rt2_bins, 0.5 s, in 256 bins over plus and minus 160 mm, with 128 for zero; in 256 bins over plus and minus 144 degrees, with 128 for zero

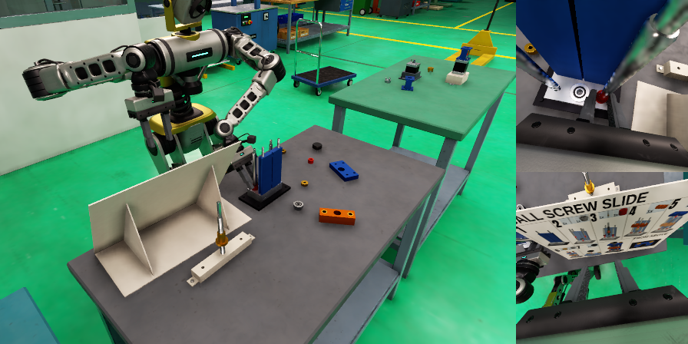R 374 -366 292, 14 0 -99, 0 -100 0, 45. L 471 -106 56, 65 0 -76, 0 -100 0, 21. Base. Camera 1099 -774 703, -56 62 -55, 74 67 0

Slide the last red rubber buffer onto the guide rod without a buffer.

0 128 128 128 128 128 128 150 126 128 131 128 128 128 172 128 128 128
